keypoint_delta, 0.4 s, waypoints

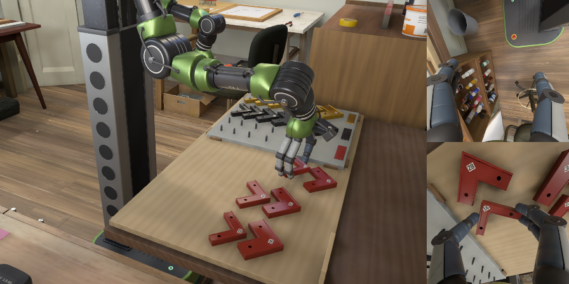R 218 478 773, 0 100 0, -69 0 -72, 64, tips 0 -41 145, 12 38 146, -12 44 146. L -4 503 1380, 19 96 -19, -76 27 59, 126, tips 0 75 145, 12 -74 147, -12 -74 147. Base. Camera 1420, 2 48 88, 100 -3 0

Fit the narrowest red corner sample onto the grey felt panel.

R415472626491501487507501513t500506499i500498500m500491499 L499500501501500499501500499 B500500500
